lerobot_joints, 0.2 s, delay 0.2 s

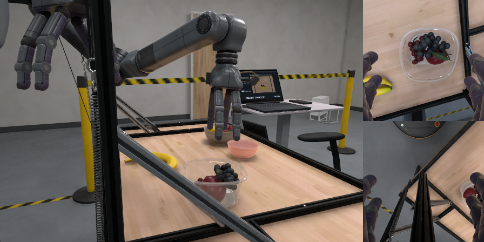R joints 56 25 -64 127 70 -115 0, 452 31 348, 0 0 -100, 0 100 0, 151, tips 22 -87 176, 22 87 176, -22 87 176, -22 -87 176. L joints 24 35 -17 95 47 -105 136, 638 359 191, 0 -11 -99, 46 -88 10, 151, tips 23 85 176, 22 -85 176, -22 -85 176, -22 85 176. Torso joints 757. Camera 858 -335 374, -44 87 -22, 90 44 -1
{"right_j1.pos": 56.3, "right_j2.pos": 25.3, "right_j3.pos": -63.9, "right_j4.pos": 126.8, "right_j5.pos": 70.0, "right_j6.pos": -115.0, "right_j7.pos": -0.1, "right_grip.pos": 100, "right_thumb_x.pos": 22.1, "right_thumb_y.pos": -87.4, "right_thumb_z.pos": 176.0, "right_index_x.pos": 22.1, "right_index_y.pos": 87.2, "right_index_z.pos": 176.1, "right_middle_x.pos": -22.1, "right_middle_y.pos": 87.2, "right_middle_z.pos": 176.1, "right_ring_x.pos": -22.1, "right_ring_y.pos": -87.2, "right_ring_z.pos": 176.1, "left_j1.pos": 23.9, "left_j2.pos": 34.8, "left_j3.pos": -16.8, "left_j4.pos": 94.6, "left_j5.pos": 46.7, "left_j6.pos": -105.4, "left_j7.pos": 136.2, "left_grip.pos": 100, "left_thumb_x.pos": 22.6, "left_thumb_y.pos": 84.9, "left_thumb_z.pos": 176.1, "left_index_x.pos": 22.1, "left_index_y.pos": -85.3, "left_index_z.pos": 176.0, "left_middle_x.pos": -22.1, "left_middle_y.pos": -85.2, "left_middle_z.pos": 175.6, "left_ring_x.pos": -22.1, "left_ring_y.pos": 85.3, "left_ring_z.pos": 175.8, "t1.pos": 756.6}

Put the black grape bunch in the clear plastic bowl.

{"right_j1.pos": 56.3, "right_j2.pos": 25.3, "right_j3.pos": -63.9, "right_j4.pos": 126.8, "right_j5.pos": 70.1, "right_j6.pos": -115.1, "right_j7.pos": 0.0, "right_grip.pos": 100, "right_thumb_x.pos": 22.1, "right_thumb_y.pos": -87.4, "right_thumb_z.pos": 176.0, "right_index_x.pos": 22.1, "right_index_y.pos": 87.2, "right_index_z.pos": 176.1, "right_middle_x.pos": -22.1, "right_middle_y.pos": 87.2, "right_middle_z.pos": 176.1, "right_ring_x.pos": -22.1, "right_ring_y.pos": -87.2, "right_ring_z.pos": 176.1, "left_j1.pos": 19.6, "left_j2.pos": 45.0, "left_j3.pos": -17.6, "left_j4.pos": 104.6, "left_j5.pos": 52.4, "left_j6.pos": -105.7, "left_j7.pos": 138.0, "left_grip.pos": 100, "left_thumb_x.pos": 22.1, "left_thumb_y.pos": 87.1, "left_thumb_z.pos": 175.6, "left_index_x.pos": 22.1, "left_index_y.pos": -87.7, "left_index_z.pos": 175.6, "left_middle_x.pos": -22.1, "left_middle_y.pos": -87.5, "left_middle_z.pos": 175.3, "left_ring_x.pos": -22.1, "left_ring_y.pos": 87.7, "left_ring_z.pos": 175.4, "t1.pos": 755.6}
